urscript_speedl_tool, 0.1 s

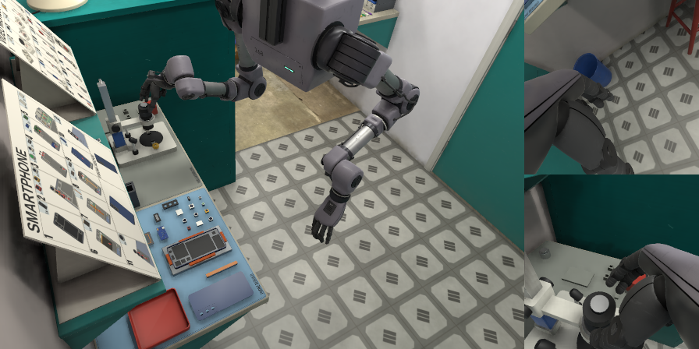R -370 819 1088, -41 87 -26, -48 4 88, 58, tips 15 10 125, 24 83 126, 5 83 125, -11 40 63, -27 39 55. L 276 1031 741, 31 94 16, 73 -34 60, 96, tips 15 12 123, 26 -105 124, 5 -106 125, -16 -106 122, -40 -102 103. Base. Camera 1857, 4 73 68, 100 -5 0

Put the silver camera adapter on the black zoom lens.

speedl(in_tool([-0.005, 0.007, -0.010, 0.00, 0.00, 0.00]), a=5) # right
rq_move(97) # right
set_thumb([0.000, 0.000, 0.000]) # right
set_index([0.000, 0.000, 0.000]) # right
set_middle([0.000, 0.000, 0.000]) # right
set_ring([0.003, 0.001, 0.014]) # right
set_little([0.001, -0.003, 0.010]) # right
speedl(in_tool([0.000, 0.000, 0.000, 0.00, 0.00, 0.00]), a=5) # left
rq_move(0) # left
set_thumb([0.000, 0.000, 0.000]) # left
set_index([0.000, 0.000, 0.000]) # left
set_middle([0.000, 0.000, 0.000]) # left
set_ring([0.000, 0.000, 0.000]) # left
set_little([0.000, 0.000, 0.000]) # left
set_base([0.000, 0.000, 0.00])
